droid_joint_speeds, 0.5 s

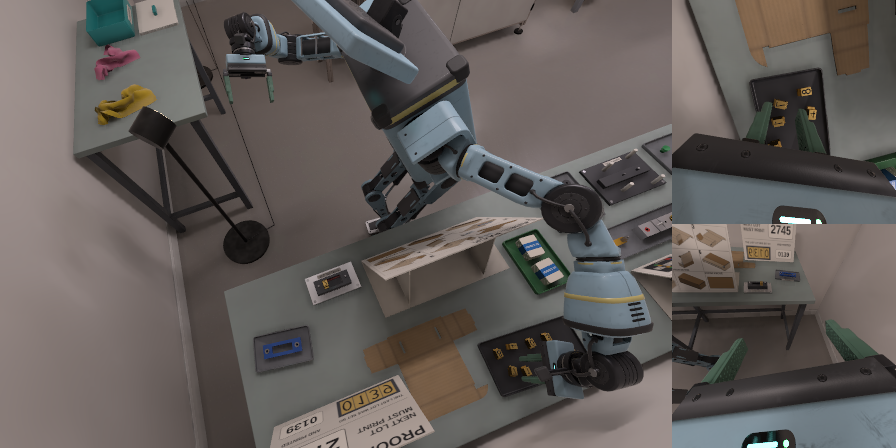R joints 86 40 -29 111 -77 79 -38, 480 -114 321, 14 86 -49, 95 2 31, 110. L joints 81 126 -103 61 -32 70 -106, 20 801 92, 28 -12 -95, -40 -92 0, 34. Torso joints 432. Base. Camera 416 710 988, -7 -45 -89, -95 30 -8

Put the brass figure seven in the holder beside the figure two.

[0.00, 0.00, 0.00, 0.00, 0.00, 0.00, 0.00, 0.00, 0.13, -0.07, -0.17, -0.18, 0.02, 0.03, -0.10, 0.69, 0.000, 0.000, 0.000, 0.000]
